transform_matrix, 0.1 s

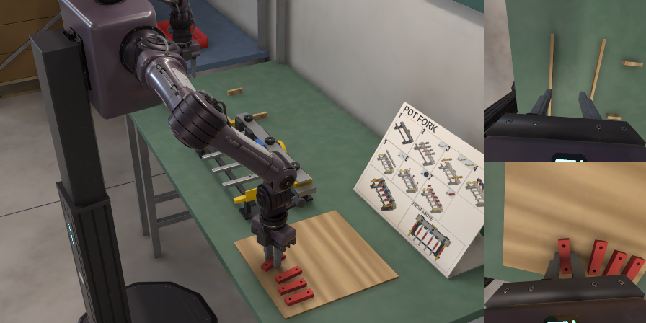R 230 -486 13, 0 0 -100, 25 -97 0, 19. L 395 368 149, 0 1 -100, 100 -9 0, 54. Base. Camera -396 -1476 1084, 40 73 -55, 87 -50 -3
right matrix: 0.967 0.253 -0.001 0.230 0.253 -0.967 0.005 -0.486 0.000 -0.005 -1.000 0.013; gripper: 0.019
left matrix: 0.092 0.996 -0.003 0.395 0.996 -0.092 0.006 0.368 0.005 -0.003 -1.000 0.149; gripper: 0.054
base: 0.000 0.000 0.000

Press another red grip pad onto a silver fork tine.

right matrix: 0.970 0.245 0.001 0.235 0.245 -0.970 0.001 -0.473 0.001 -0.001 -1.000 0.027; gripper: 0.001
left matrix: 0.092 0.996 -0.003 0.395 0.996 -0.092 0.006 0.368 0.006 -0.003 -1.000 0.149
